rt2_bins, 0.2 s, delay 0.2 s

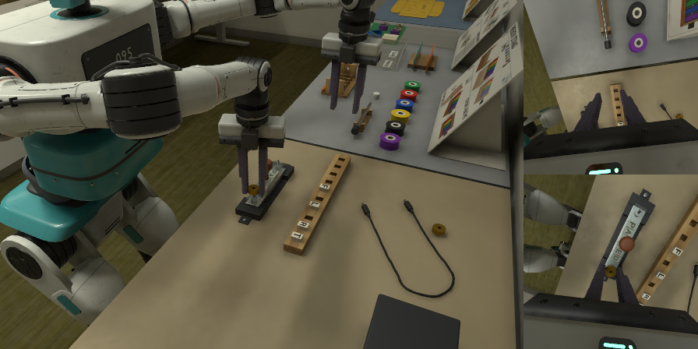R 382 57 59, 0 0 -100, 97 23 0, 25. L 515 331 156, 0 0 -100, 100 -7 0, 44. Base. Camera 661 -628 613, -29 77 -57, 94 35 0

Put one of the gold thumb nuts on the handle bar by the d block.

0 128 127 127 128 128 128 212 128 128 128 128 128 128 167 128 128 128
